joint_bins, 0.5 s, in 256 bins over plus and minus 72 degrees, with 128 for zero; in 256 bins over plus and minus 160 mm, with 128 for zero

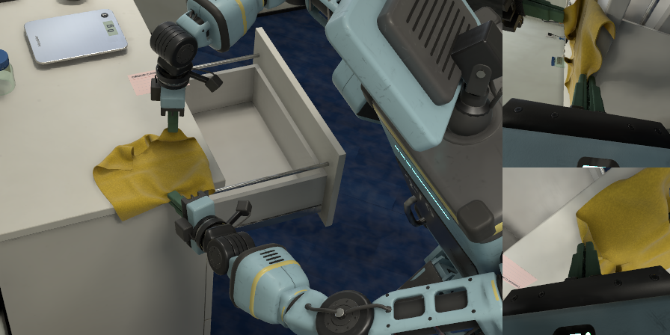R joints -34 94 50 106 89 -78 39, 412 -510 870, 1 0 -100, 34 94 1, 2. L joints 84 -18 -98 52 -131 -4 -77, 459 -353 819, 21 -95 -21, -4 20 -98, 2. Torso joints 401. Camera 813 730 2064, -30 -64 -71, -93 37 6

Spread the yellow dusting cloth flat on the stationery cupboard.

128 121 125 119 126 130 133 12 128 128 128 128 128 128 128 0 128
